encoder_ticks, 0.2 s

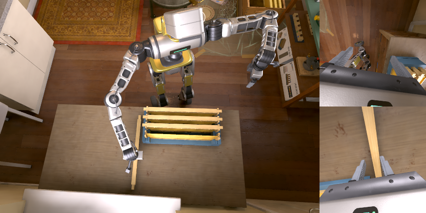R joints 88 45 -115 52 -74 68 21, 544 -417 54, 1 0 -100, -29 -96 0, 41. L joints 118 85 -104 122 -80 101 -82, 328 360 251, 0 0 -100, 87 -50 0, 110. Torso joints 450. Base. Camera 701 -254 1293, -33 6 -94, 29 96 -5
3044,2558,738,2639,1206,2817,2290,41,3393,3012,869,3434,1137,3197,1113,110,450,0,0,2048

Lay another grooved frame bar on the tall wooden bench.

3090,2578,745,2725,1185,2827,2259,41,3393,3012,870,3434,1137,3197,1114,110,450,0,0,2048
